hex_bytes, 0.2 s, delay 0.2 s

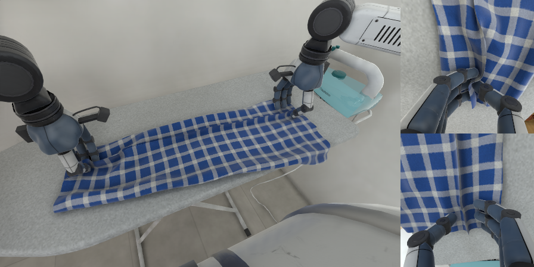R 261 355 417, 0 100 0, -28 0 96, 29, tips 0 -27 144, 23 19 147, 0 20 147, -23 32 146. L -267 364 236, -1 100 1, 35 1 -94, 0, tips 0 17 143, 23 9 143, 0 0 146, -23 4 142. Camera 1263, 0 75 66, 100 0 0

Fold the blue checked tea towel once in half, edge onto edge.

7F77F07D38008008008E7800800800800800800800800800800800800800800800800800800FFF800800800800800800800800800800800800
